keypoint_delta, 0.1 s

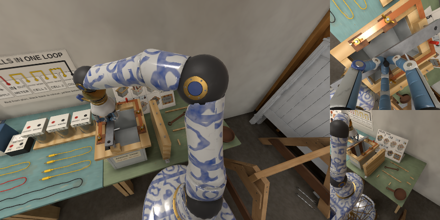R -250 476 381, -10 97 20, 71 -7 70, 5, tips 0 -11 146, 10 6 147, -8 5 146. Base. Camera 774, 0 74 67, 100 0 0

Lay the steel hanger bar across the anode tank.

R506502496478499490507495523t502525484i467478467m525482478 B500500500
